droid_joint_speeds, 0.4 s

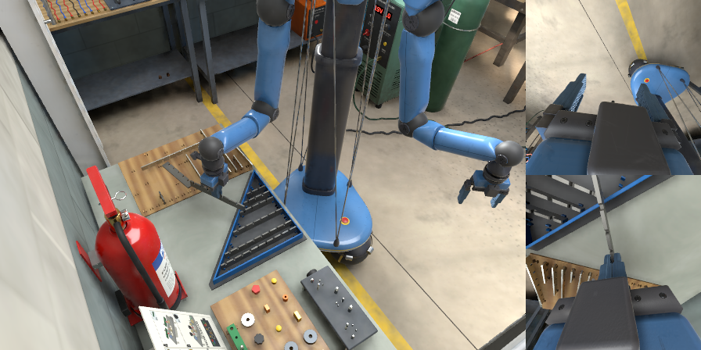R joints 22 4 105 -2 -110 -93, 426 -366 84, -1 -3 -100, 94 -34 0, 5. L joints 47 8 106 0 -114 -47, 343 503 111, 0 0 -100, 0 -100 0, 94. Torso joints 676. Base. Camera 1222 -51 1154, -64 -12 -76, -17 99 -2

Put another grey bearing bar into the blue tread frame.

[-0.66, 0.15, -0.19, 0.00, 0.07, -0.85, 1.00, 0.00, 0.00, 0.00, 0.00, 0.00, 0.00, 0.00, 0.000, 0.000, 0.000, 0.000]
